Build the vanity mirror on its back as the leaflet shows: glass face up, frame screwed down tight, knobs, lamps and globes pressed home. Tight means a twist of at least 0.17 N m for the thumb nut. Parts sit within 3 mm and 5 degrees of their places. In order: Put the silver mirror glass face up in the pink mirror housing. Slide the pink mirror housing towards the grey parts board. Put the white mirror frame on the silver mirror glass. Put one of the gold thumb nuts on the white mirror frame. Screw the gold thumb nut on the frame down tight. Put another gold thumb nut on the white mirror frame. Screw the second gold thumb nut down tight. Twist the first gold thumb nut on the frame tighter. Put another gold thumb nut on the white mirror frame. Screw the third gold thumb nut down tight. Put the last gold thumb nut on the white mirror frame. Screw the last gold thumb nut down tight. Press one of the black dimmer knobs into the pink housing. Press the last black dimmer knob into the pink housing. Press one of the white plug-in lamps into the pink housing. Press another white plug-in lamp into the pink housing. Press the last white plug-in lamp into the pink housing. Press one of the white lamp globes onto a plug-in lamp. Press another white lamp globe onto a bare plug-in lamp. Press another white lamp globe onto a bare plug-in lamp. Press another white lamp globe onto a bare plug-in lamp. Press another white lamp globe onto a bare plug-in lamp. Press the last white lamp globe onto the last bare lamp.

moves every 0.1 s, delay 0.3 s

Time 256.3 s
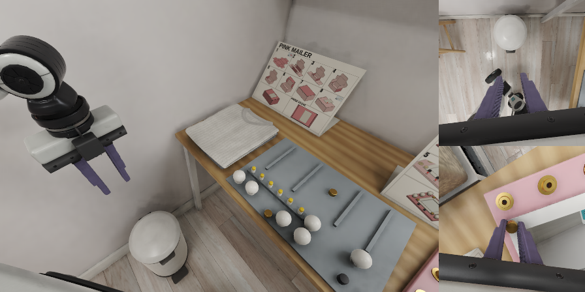C547 R687638227500600499402500519023e631536192 L440593308500600500571500571035e372532278

hold
R501501502501502500500
R501501502501500500500
hold
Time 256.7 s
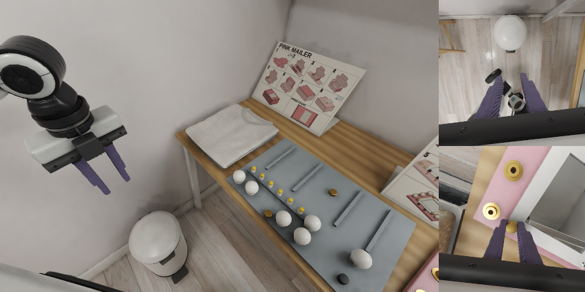C547 R687638227499600499422500562023e631536192 L440593308500600500571500571035e372532278

R501501502501499500515
R501501502501499500512
hold
hold
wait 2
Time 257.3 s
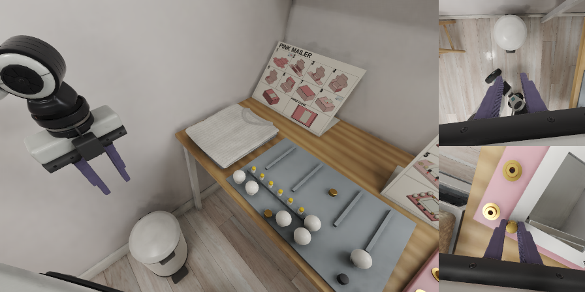C547 R687638227499600499422500563023e631536192 L440593308500600500571500571035e372532278

R500499499500496500500
R500499499500477500500
R500500500500457500500
R500500500500448500500
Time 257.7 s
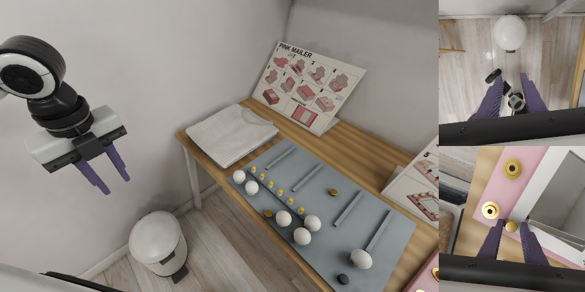C547 R687639227499600500420500561035e631536192 L440593308499600500571500571035e372532278

R500500500500446500500
R500500500500445500500
R500500500500445500500
R500500500501446500500
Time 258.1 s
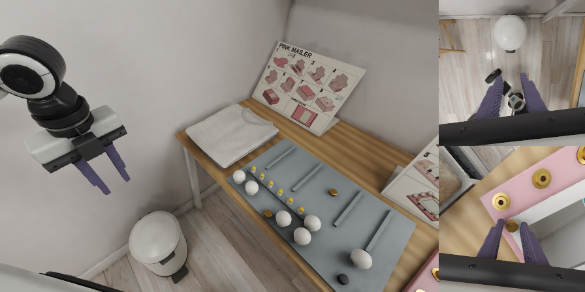C547 R687639227499600499400500502035e631536192 L440593308499600500571500571035e372532278

R500501499501446500500
R500500499500446500500
R500500500500446500500
R500500501500446500500
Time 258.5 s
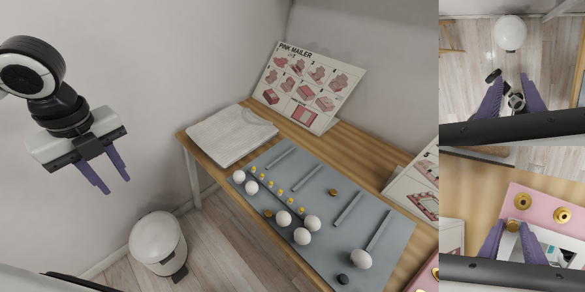C547 R687639228500600500432500427035e631536192 L440593308499600500571500571035e372532278

R501500500501446500500
R500500500501445500500
R500500500500446500500
R500500500500446500500
